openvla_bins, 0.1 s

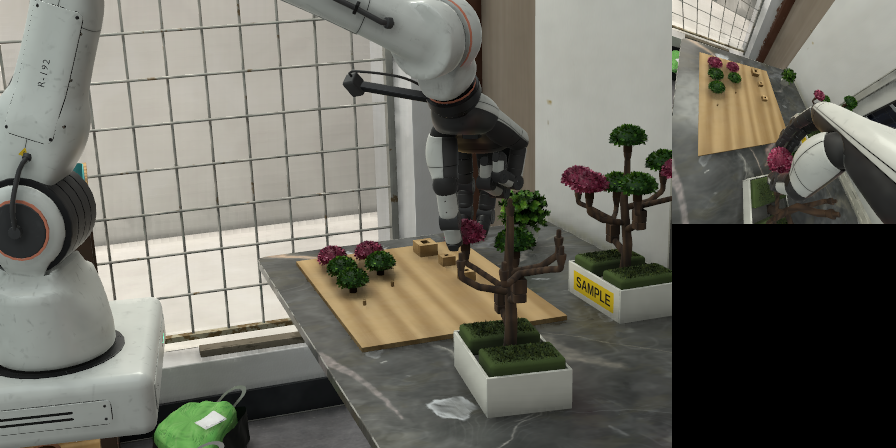R 169 5 1259, 6 97 24, 46 -24 86, 45, tips 22 30 176, 34 96 178, 9 97 178, -15 61 80, -32 59 72. Base. Camera 544, -6 -96 -27

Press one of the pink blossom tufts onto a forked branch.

128 127 128 128 128 128 57 128 128 128 128 128 128 128 128 128 128 128 128 128 128 128 128 128 128
